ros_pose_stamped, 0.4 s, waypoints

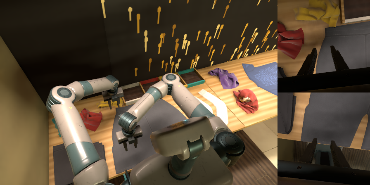R 358 66 158, -1 -1 -100, -3 -100 1, 44. L 694 65 140, 11 1 -99, -3 -100 -1, 44. Base. Camera -77 184 1097, 63 -25 -73, -38 -93 -1
right_pose: {position: {x: 0.3577, y: 0.0663, z: 0.1583}, orientation: {x: 1.000, y: -0.016, z: -0.003, w: 0.004}}
right_gripper: {position: 0.0444}
left_pose: {position: {x: 0.6937, y: 0.0654, z: 0.1401}, orientation: {x: -0.998, y: 0.015, z: -0.057, w: 0.004}}
left_gripper: {position: 0.0445}
base: {forward: 0.0000, left: 0.0000, turn_left: 0.000}

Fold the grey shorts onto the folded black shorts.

right_pose: {position: {x: 0.3406, y: 0.1408, z: 0.0582}, orientation: {x: 1.000, y: -0.020, z: -0.002, w: 0.001}}
right_gripper: {position: 0.0446}
left_pose: {position: {x: 0.7143, y: 0.0342, z: 0.0531}, orientation: {x: -0.998, y: 0.020, z: -0.067, w: 0.003}}
left_gripper: {position: 0.0447}
base: {forward: 0.0000, left: 0.0001, turn_left: 0.000}
